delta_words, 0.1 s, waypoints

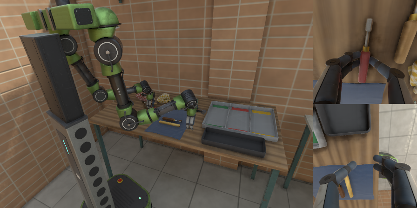R 171 658 923, 0 100 0, -43 0 -90, 39, tips 0 -29 146, 12 28 146, -12 27 146. L -100 746 1352, 0 100 0, 45 0 89, 17, tips 0 17 145, 12 -17 146, -12 -17 146. Base. Camera 771, -4 47 88, 100 8 0

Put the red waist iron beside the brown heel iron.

R right 0 tipaway 0 open 1t500500500i500500500m500500500 L right 30 up 40 near 40 cw 1 close 14t500486495i500512496m500512496
